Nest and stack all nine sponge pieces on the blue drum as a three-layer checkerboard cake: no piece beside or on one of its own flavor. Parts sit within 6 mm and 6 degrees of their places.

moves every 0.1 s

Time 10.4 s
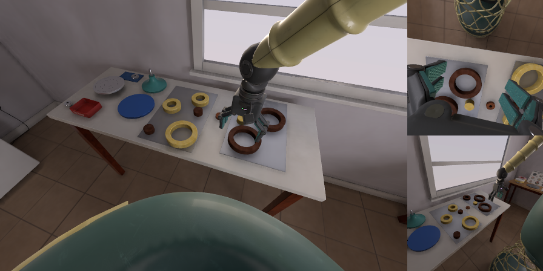C553 R534605334500600500411500546112e576460263

hold
B500500504
B500500513
B499500526
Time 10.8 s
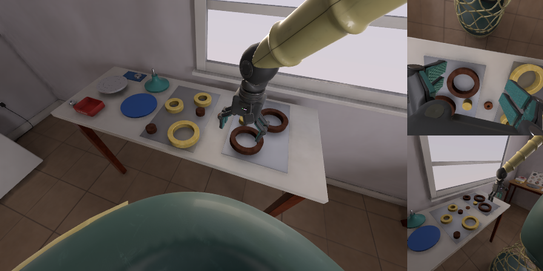C552 R534605334500600500411500546112e577460263

R499500501 B499500539
R498500500 B499500550
B498500559
R499500500 B498500567
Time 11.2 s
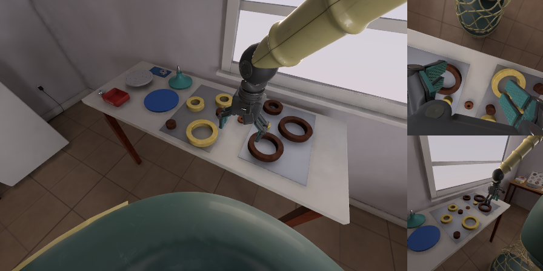C553 R534605334500600500411500546112e577460261

B498500572
R499500501 B498500575
B498500576
B498500574
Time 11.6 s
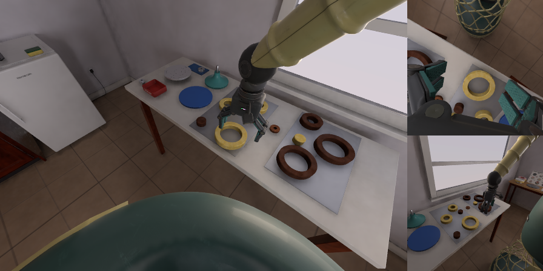C553 R533605335500600500411500546112e577460261

B498500569
B498500563
B498500555
B499500544
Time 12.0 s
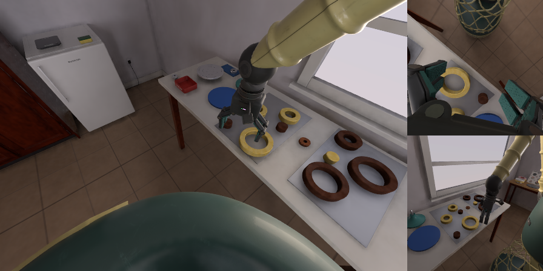C553 R533605335500600500411500546112e576460263

R501500499 B499500532
B499500519
R501499499
hold
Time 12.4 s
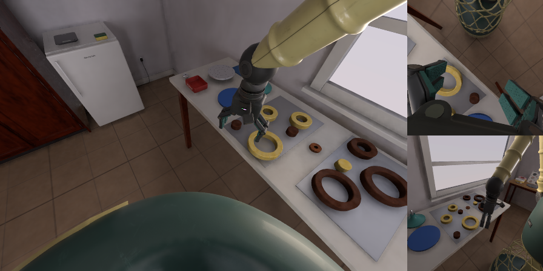C553 R534605334500600500411500546112e576460263

R501500500
hold
hold
R501503508500500500462
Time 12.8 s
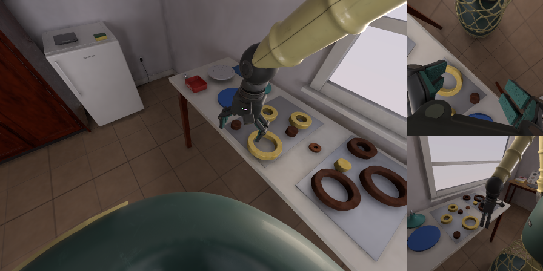C552 R534605335500600500411500546112e576460263

R504508519
R506514531
R507517539
R508520543e503523536
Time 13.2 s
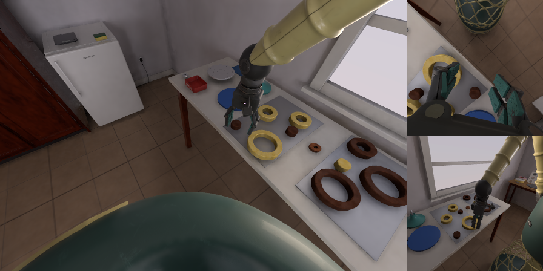C553 R537611349500600500411500546074e577466274

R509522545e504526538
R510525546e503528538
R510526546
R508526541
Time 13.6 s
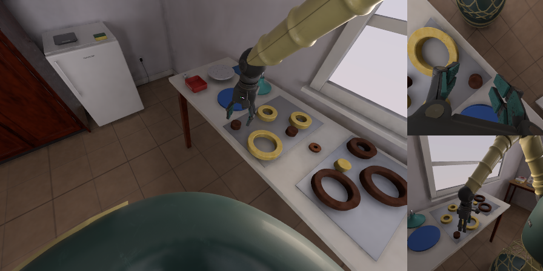C553 R541622369500600499411500546074e578478290

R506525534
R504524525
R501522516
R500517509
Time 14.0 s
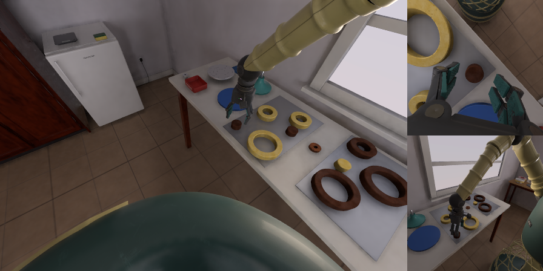C553 R543633378500600499411500546074e578488301

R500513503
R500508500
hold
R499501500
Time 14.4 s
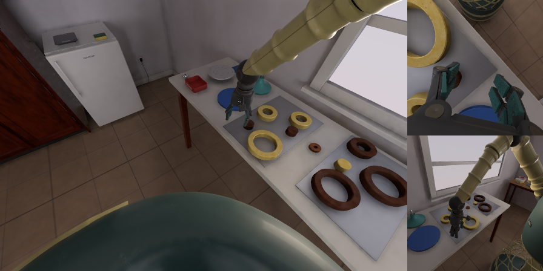C553 R543635379500600500411500546074e576490303

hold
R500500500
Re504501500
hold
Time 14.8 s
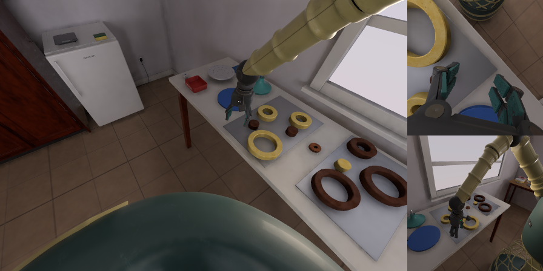C553 R543636379500600500411500546074e577491303

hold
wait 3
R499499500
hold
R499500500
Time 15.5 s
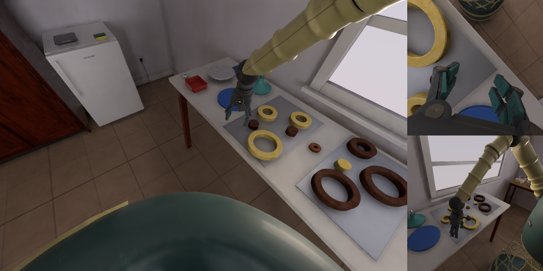C553 R542635379500600500411500546074e577491303

hold
hold
R504491500500497500500
R509483499500494500500
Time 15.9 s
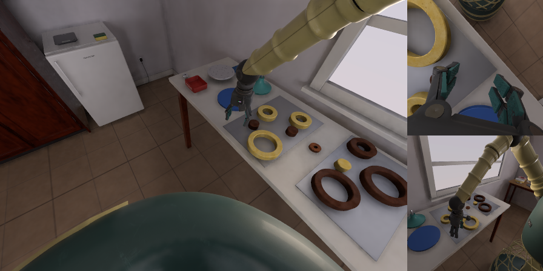C553 R543634379500600500410500545074e578490302

R520483499500489500500
R529489499500484500500
R533496500500482500500
R532502500500483500500e536510494
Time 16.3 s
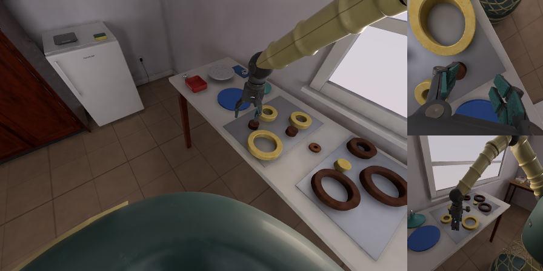C553 R554629378500600500403500525074e590489298

R528508500500486500500
R524511500500489500500
R514513499500494499500
R505511500500498499500
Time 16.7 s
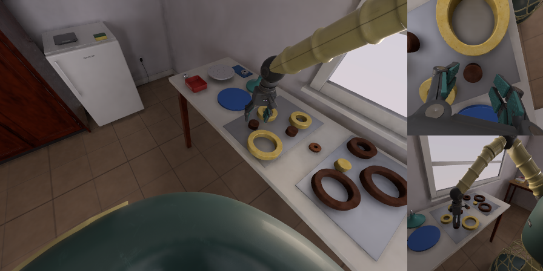C553 R564633378500600500400500508074e600494297

R501507500
R500503500
R500501500
hold
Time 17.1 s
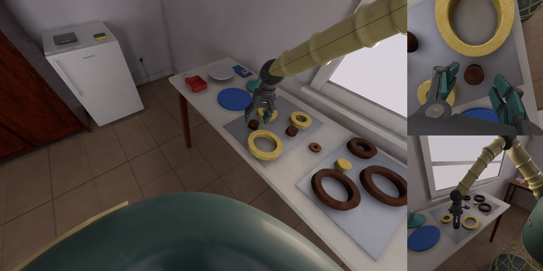C553 R564635378500600500400500508074e600495298

hold
R500507501
R501514503
R502519502
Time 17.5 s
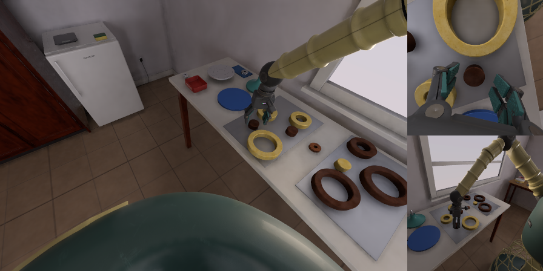C552 R564638379500600500400500508074e599497300

R501518501
R500514500
R500510500e503508505
R500506500e504505503
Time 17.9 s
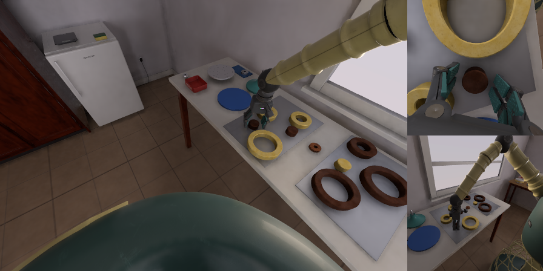C553 R565645379500600500400500508074e599500303

Re501502502
R500500500
hold
hold
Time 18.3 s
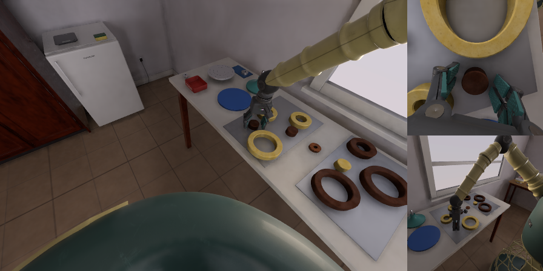C553 R565646379500600500400500508074e600501304

R500500500500500500460
R499500500500500500460
R499500500500500500460
R500500500500500500460
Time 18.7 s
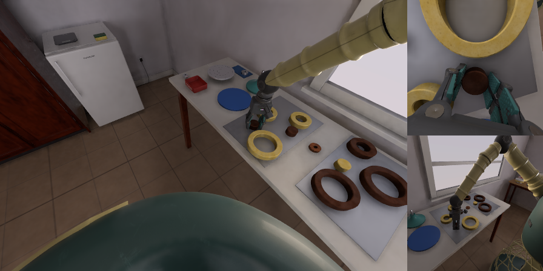C553 R565646379500600500400500508048e600501304

R500500500500500500490
R500500500500500500490
R500499500500500500490
R500493500
R500486500
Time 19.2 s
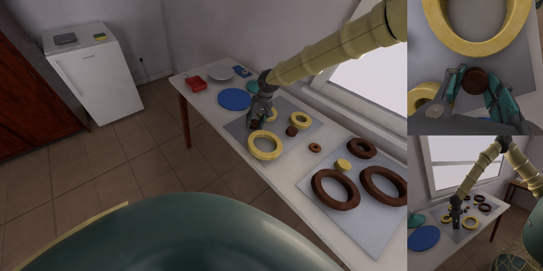C553 R565645379500600500400500508048e600501303

R500481499
R500479499
R500483500
R500489500
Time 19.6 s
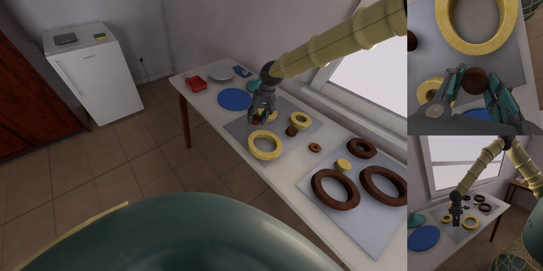C552 R565636379500600500400500508048e600496300

R499495500
hold
hold
R500500500
R500499501
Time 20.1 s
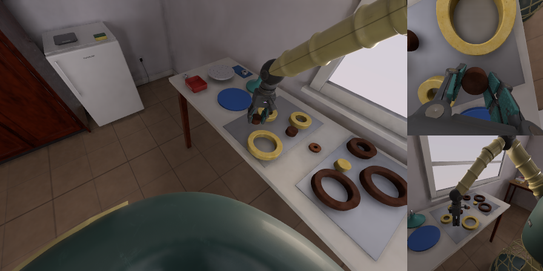C553 R565636379500600500400500508048e600496299

R499493505
R497486511
R492484523
R488487534
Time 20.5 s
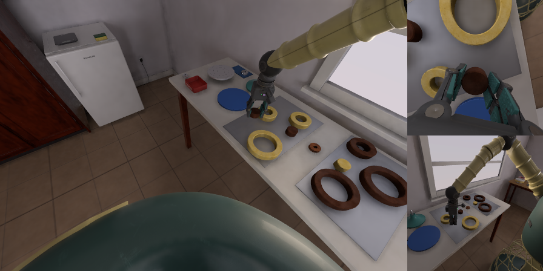C552 R563631385500600500400500508048e599496300

R486491544e490520521
R485494549
R485498548
R483500548
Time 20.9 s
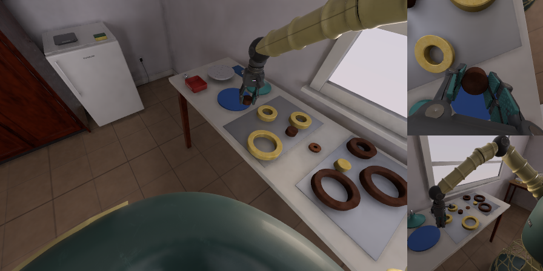C553 R556628407500600499400500508048e593506310

R483503548501500500500
R484506547
R486510542
R488513536e483535521
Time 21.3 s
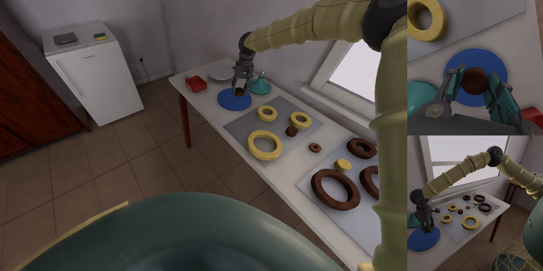C553 R550631426500600499400500508048e583520321

R490517526
R493520517
R496517509
R499513504
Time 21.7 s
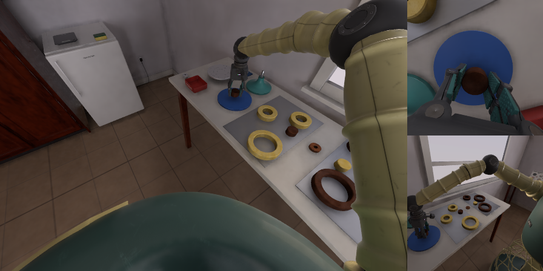C553 R547638433500600500400500508048e579532327

R501507501
hold
R501501499
hold
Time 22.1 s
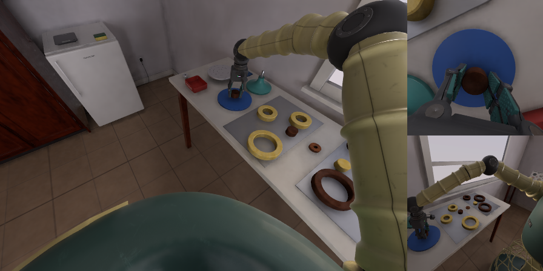C553 R547640433500600500400500508048e578533328

hold
hold
R501504500
R502509500
R501510500
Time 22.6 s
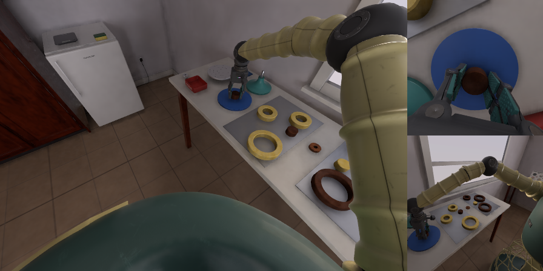C553 R548643433500600500400500508048e579534328

R500507500
R500503500
R500501500
hold
hold
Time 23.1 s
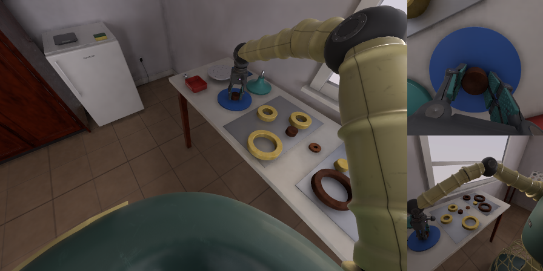C553 R548644433500600500400500508048e578535329

R500501500500500500518
hold
hold
hold
hold
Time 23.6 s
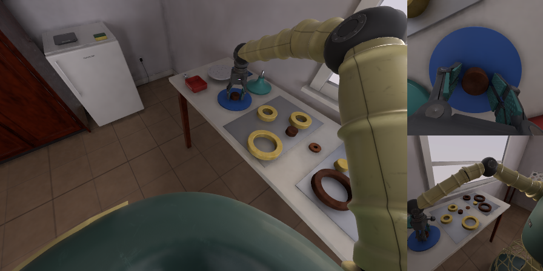C553 R548644433500600500400500508066e579535329

hold
R500490500
R501480498500500500540
R508473492500500500540
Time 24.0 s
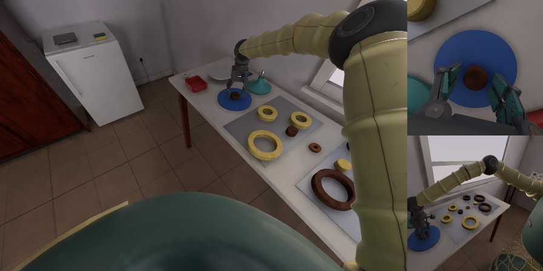C553 R549639432500600500400500508077e579532328

R516473485500500500540e519475486
R526478477500500500524
R532487471
R536493468
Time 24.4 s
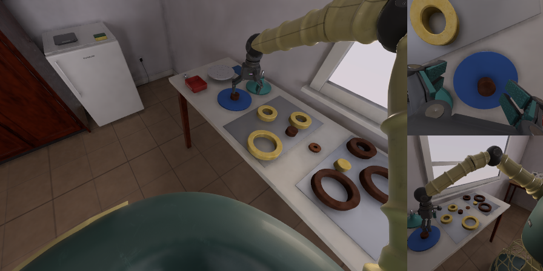C553 R560631422500600501400500508112e588520320

R538497467e533479477
R539500467e534483477
R538502467
R533504469
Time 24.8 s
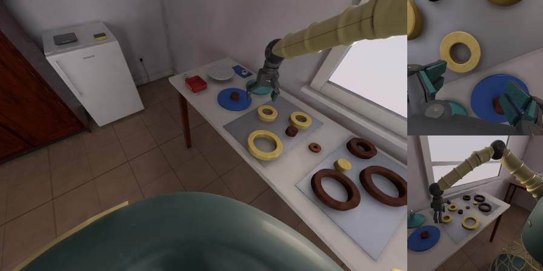C553 R576631408500600501400500508112e602511310

R528507473
R521511480
R516514486
R509514492
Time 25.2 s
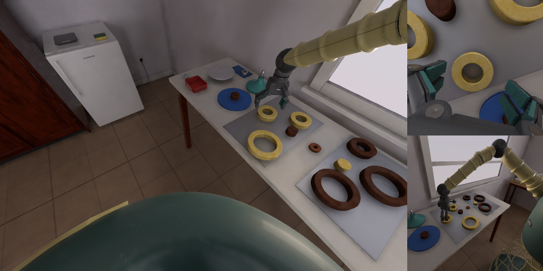C553 R585636400500600500400500508112e609509304

R504511496e506507501
R501507499e504506502
R500503501e501503501
Re499501501
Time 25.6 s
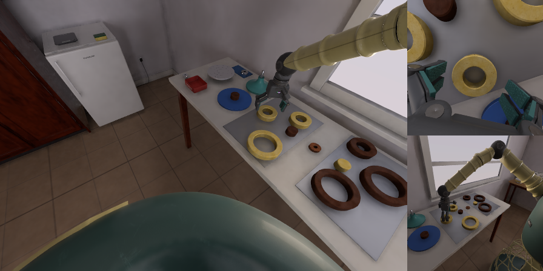C553 R586639399500600500400500508112e611511305

R499500500
hold
R499500500
R499501500
R500506501
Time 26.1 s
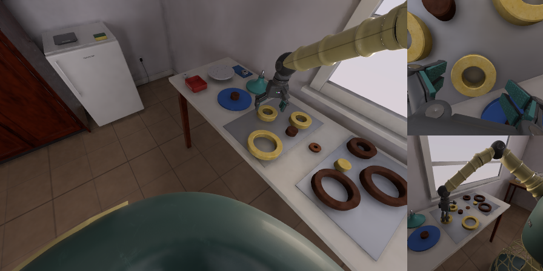C553 R586639399500600500400500508112e611511305

R501513501
R501517502
R502517501
R502512500
